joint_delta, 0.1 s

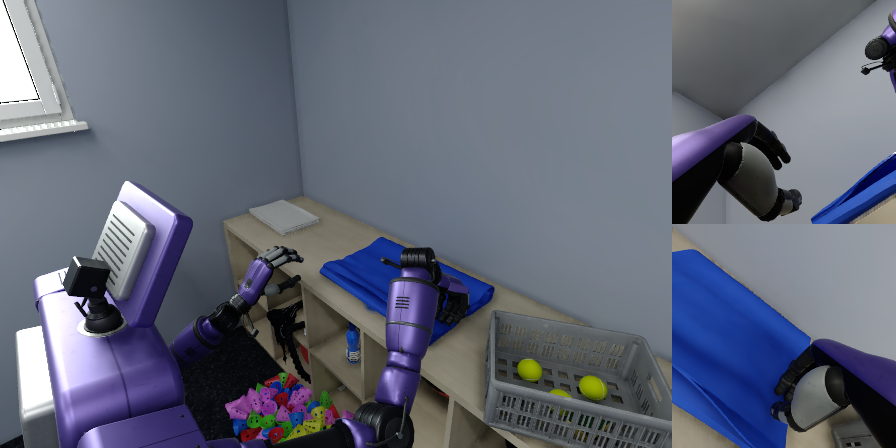R joints 80 13 -33 74 27 -96 26, 1030 -236 852, -3 -1 -100, 100 0 -3, 14, tips 26 62 218, 37 102 219, 7 102 219, -22 103 213, -48 106 191. L joints 13 17 -18 133 -60 -28 64, 786 275 922, 99 0 -17, -17 0 -99, 60, tips 26 -39 218, 37 -125 220, 7 -125 219, -22 -126 213, -48 -129 191. Torso joints 230. Camera 105 -878 1757, 55 71 -43, 77 -63 -4

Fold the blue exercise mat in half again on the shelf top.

R486505500513494515504499t500500500i500500500m500500500r500501500l500501500 L500501500500501499500501t500500500i500500500m500500500r500500500l500500500
